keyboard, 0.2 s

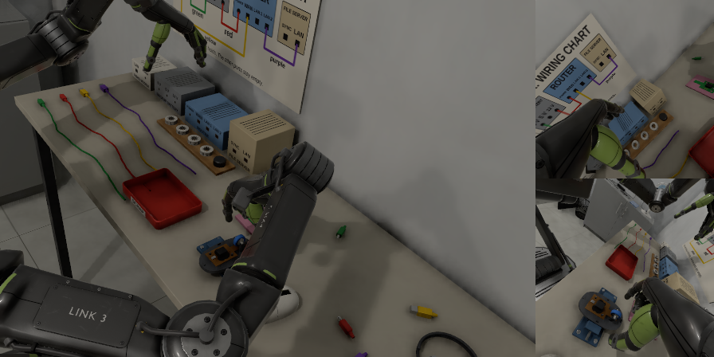R 29 605 646, 0 100 0, -64 0 77, 46, tips 15 5 125, 15 88 126, 6 44 74, -10 40 64, -22 39 59. L -141 446 961, 0 100 0, -88 0 -47, 96, tips 15 12 123, 21 -106 124, 4 -106 125, -13 -107 122, -28 -104 102. Base. Camera 685, 7 60 80, 99 -12 0

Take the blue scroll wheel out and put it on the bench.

R> a3 w5 x1
